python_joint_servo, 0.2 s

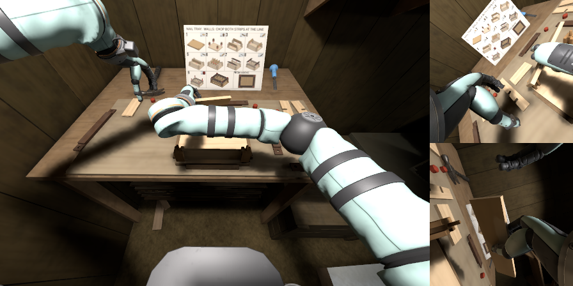R joints 90 13 -68 88 54 -132 110, 576 61 162, 55 -40 -74, 84 19 52, 4, tips 13 30 104, 20 46 105, 5 47 105. L joints 106 73 -78 100 116 -85 70, 549 208 219, -16 -3 -99, -98 13 15, 66, tips 12 0 105, 20 -79 105, 6 -79 105. Torso joints 225. Base. Head 1 42. Camera 154 3 463, 63 1 -77, 1 -100 0
right.servo_j([1.575, 0.232, -1.182, 1.538, 0.935, -2.295, 1.913])
right.gripper.move(0.004)
right.move_thumb(0.013, 0.030, 0.104)
right.move_index(0.020, 0.046, 0.105)
right.move_middle(0.005, 0.047, 0.105)
left.servo_j([1.858, 1.276, -1.369, 1.738, 2.032, -1.491, 1.228])
left.gripper.move(0.066)
left.move_thumb(0.012, 0.000, 0.105)
left.move_index(0.020, -0.079, 0.105)
left.move_middle(0.006, -0.079, 0.105)
torso.move(0.225)
base.move(0.000, 0.000, 0.000)
head.move(0.009, 0.733)

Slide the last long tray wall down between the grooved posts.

right.servo_j([1.574, 0.203, -1.105, 1.448, 1.060, -2.353, 1.851])
right.gripper.move(0.000)
right.move_thumb(0.015, 0.048, 0.097)
right.move_index(0.018, 0.037, 0.101)
right.move_middle(0.005, 0.038, 0.101)
left.servo_j([1.753, 1.388, -1.304, 1.829, 1.995, -1.366, 1.007])
left.gripper.move(0.067)
left.move_index(0.020, -0.078, 0.105)
left.move_middle(0.006, -0.078, 0.105)
head.move(0.011, 0.733)
